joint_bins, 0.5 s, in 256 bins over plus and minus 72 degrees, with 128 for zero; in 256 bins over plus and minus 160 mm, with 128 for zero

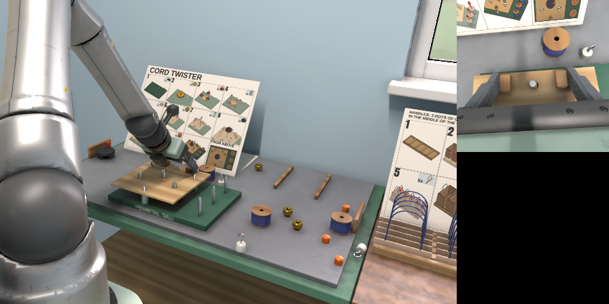R joints -47 42 -30 115 2 -11 28, 619 177 81, 68 0 -73, 0 -100 0, 95. Torso joints 481. Base. Camera -250 -387 539, 84 40 -38, 44 -89 5

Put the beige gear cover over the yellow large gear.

128 129 128 128 128 127 128 254 128 128 128 128
